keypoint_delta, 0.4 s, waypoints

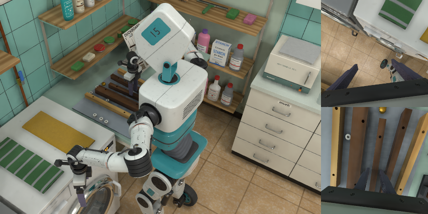R -106 1392 1528, 0 100 0, 50 0 86, 38. L -278 1307 771, 0 100 -1, -9 1 100, 128. Base. Camera 2254, 3 71 71, 100 -5 0

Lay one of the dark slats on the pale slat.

R502537503498500497497501498 L500500500 B500500500
